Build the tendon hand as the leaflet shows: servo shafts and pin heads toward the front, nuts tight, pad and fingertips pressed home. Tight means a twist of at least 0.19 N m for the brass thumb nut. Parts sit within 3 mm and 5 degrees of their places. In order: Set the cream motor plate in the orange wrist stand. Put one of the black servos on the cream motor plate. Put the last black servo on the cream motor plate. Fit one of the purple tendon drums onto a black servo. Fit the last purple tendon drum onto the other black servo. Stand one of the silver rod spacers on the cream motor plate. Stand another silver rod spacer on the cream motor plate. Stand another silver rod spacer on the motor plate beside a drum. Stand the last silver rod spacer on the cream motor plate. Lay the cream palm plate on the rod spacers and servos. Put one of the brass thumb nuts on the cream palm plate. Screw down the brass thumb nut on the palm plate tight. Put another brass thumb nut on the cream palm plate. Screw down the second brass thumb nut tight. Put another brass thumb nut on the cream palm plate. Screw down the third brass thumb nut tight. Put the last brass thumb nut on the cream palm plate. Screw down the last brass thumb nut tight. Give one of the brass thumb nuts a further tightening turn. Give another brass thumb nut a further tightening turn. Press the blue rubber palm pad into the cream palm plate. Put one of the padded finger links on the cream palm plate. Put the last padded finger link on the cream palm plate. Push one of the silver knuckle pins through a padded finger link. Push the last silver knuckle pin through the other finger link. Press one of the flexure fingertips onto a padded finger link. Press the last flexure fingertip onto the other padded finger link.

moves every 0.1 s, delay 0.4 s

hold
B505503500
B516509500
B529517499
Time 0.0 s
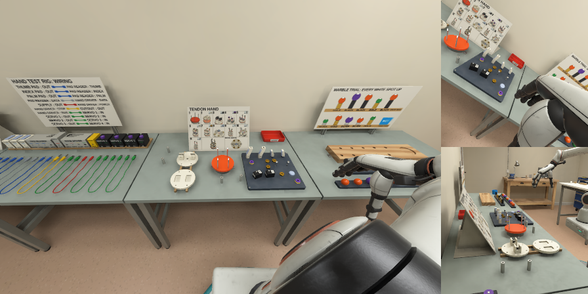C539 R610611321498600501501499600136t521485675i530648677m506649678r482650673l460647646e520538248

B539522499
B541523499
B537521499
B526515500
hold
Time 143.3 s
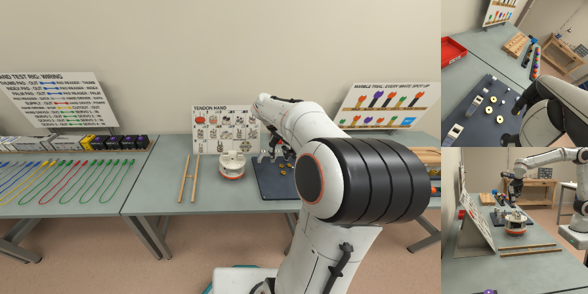C539 R572626383499600502600501495027t522531677i522597678m509562605r486557595l470555585e536540279

R500505499t500501500i499501500m500501500r500500501l500500501
Rt500499500r500500501
hold
R500501499
R499508499m500499500
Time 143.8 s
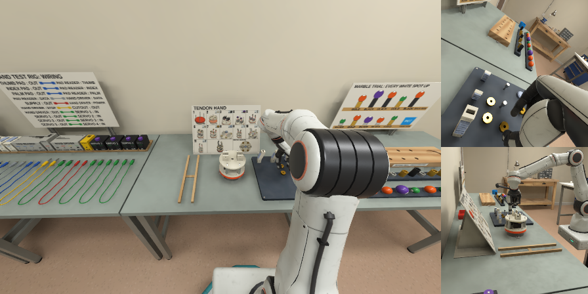C539 R581643382500600502597500476015t522539676i522590678m509561605r486557593l470556584e539544289

R499515499
R499518499
R499515499
R500508499
hold
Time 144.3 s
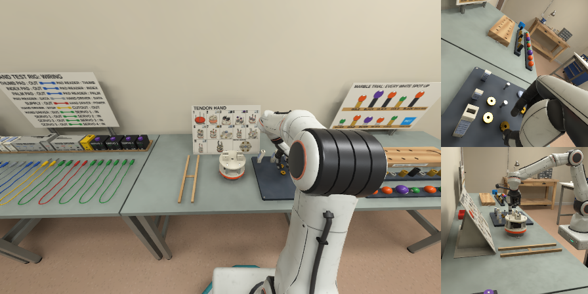C539 R581644382501600502597500476018t522539676i522593678m509562606r486557594l469556585e539544290

hold
Rt500501500i500498500
Rt500504500i500495500
hold
Ri500495500
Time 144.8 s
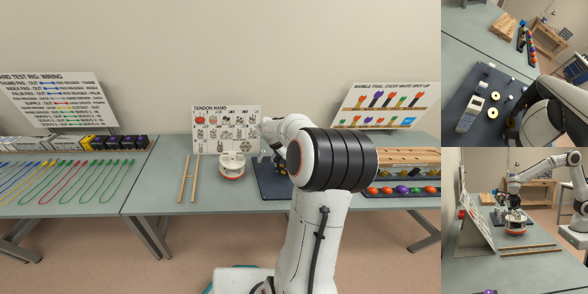C539 R581651382501600502597500476017t522539676i522593678m509562606r486557594l469556585e539545292

Rt499503501i500495500
Ri500495500
Rt499500500i500499500
Rt501505498i501494498m500500499r500500499l501500499
Rt502510496i502489496m500500496r500500496l501500496
Rt502515496i503485495m500499495
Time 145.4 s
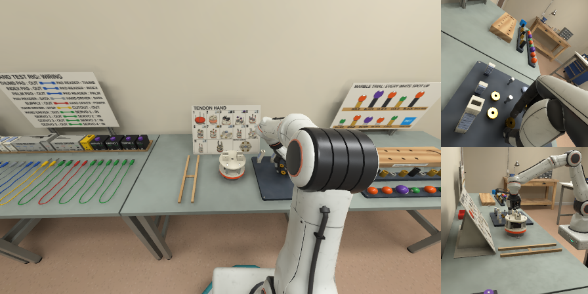C539 R581651382501600502597500476010t522543676i522587678m509562606r486557594l469556585e539545292

R500498499i502487496m500500495r500500496l501501496
R499493499m500500495r500500496l501501496
R499486499m500500495r500500496
R499483499m500500496r500501496l500501497
R500483498m500500496r500501496l500501497
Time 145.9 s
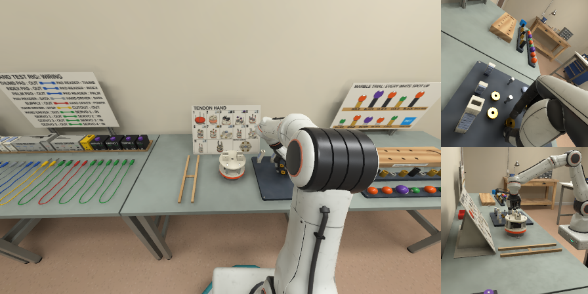C539 R581651382501600502597500476008t522544676i523584678m509562602r486557591l470556582e539545292

R501489498m500500496r500501496l500501497
Rm500500496r499501496l500501497
Rm500501496r499501497l500501497
hold
R499497499500499500500m500502498r500502498
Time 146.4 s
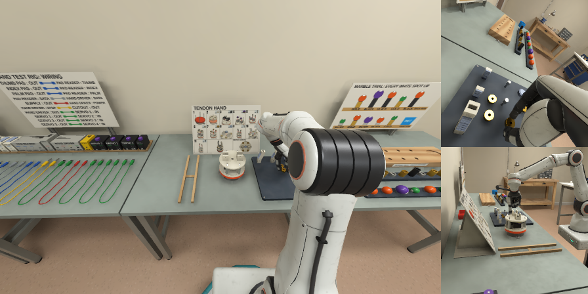C539 R580645382501600502597500476008t522544676i522584678m509562595r486558585l470558576e539544289

R493484499500497500500
R485471498500494500500
R470468497500492499500
R458476496500491500500
R450482496500491500500
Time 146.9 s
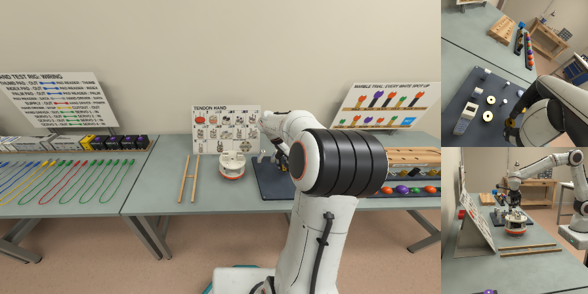C539 R580643382501600502597500477009t522544676i522584678m509564590r486559580l469559572e538543288

R447484495499491500500
R448485495499491501500
R449485495500491502500
R448484494500491502500
R447484493499490501500
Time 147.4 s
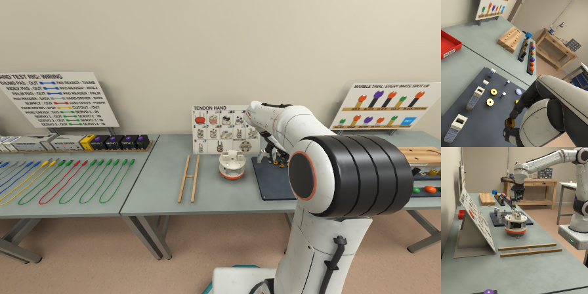C539 R560629381502600503600498492009t522544676i522584678m509564589r486560580l469559572e533540278

R448484494499490501500
R448485496500491502500
R448487497499491502500
R452492497499491501500
R464506497500493501500
